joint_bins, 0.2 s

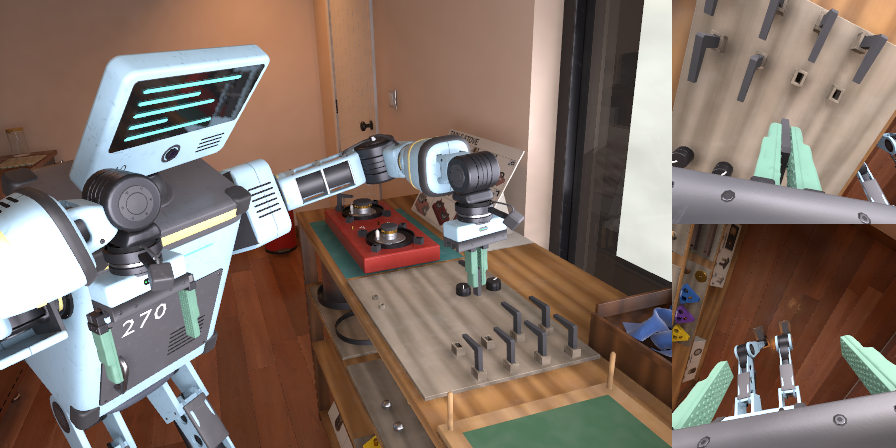R joints 137 45 -77 125 -62 103 -95, 352 -175 1110, 0 0 -100, 0 -100 0, 110. L joints -42 126 75 84 102 -90 1, 567 376 1025, 6 -2 -100, -47 -88 -1, 8. Torso joints 405. Base. Camera 929 -491 1479, -59 74 -33, 79 60 -8

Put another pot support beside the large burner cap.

128 128 128 128 128 128 128 255 143 111 126 141 130 114 151 0 128 128 128 128
